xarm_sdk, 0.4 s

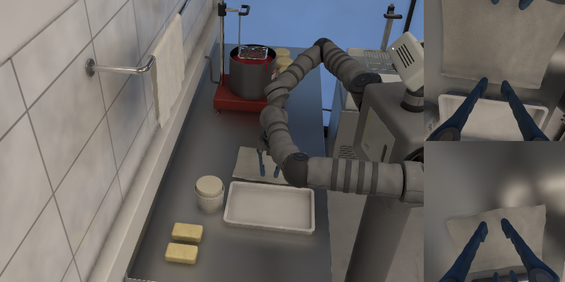R 326 -389 48, 0 0 -100, -96 30 0, 34. L 376 -221 47, 0 0 -100, -96 29 0, 33. Camera 731 1034 1168, -9 -80 -60, -99 12 -2
right.set_servo_cartesian([325.9, -388.9, 47.7, 179.9, 0.1, -107.2])
right.set_gripper_position(231)
left.set_servo_cartesian([375.9, -220.9, 47.5, 179.8, 0.1, -107.1])
left.set_gripper_position(226)

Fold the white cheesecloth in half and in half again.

right.set_servo_cartesian([325.8, -388.9, 14.4, 180.0, 0.1, -107.7])
left.set_servo_cartesian([378.4, -221.0, 13.4, 179.8, 0.1, -107.6])
